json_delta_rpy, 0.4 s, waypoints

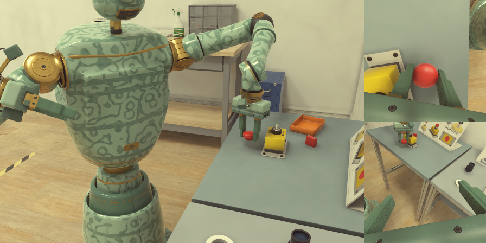R 452 -266 1099, 24 85 -47, 94 -7 35, 110. L 438 291 900, 0 1 -100, -97 -25 -1, 38. Base. Camera 1137 -410 1345, -78 50 -38, 54 84 -2

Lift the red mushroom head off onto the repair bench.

{"right": {"position": {"x": -0.4, "y": -0.4, "z": 0.2}, "rotation": {"roll": 0.0, "pitch": -0.1, "yaw": 0.0}}, "left": {"position": {"x": -1.8, "y": -3.0, "z": -33.3}, "rotation": {"roll": 0.0, "pitch": 0.2, "yaw": -11.6}, "grip": 0.24}, "base": {"forward": -0.1, "left": 0.0, "turn_left": -0.1}}
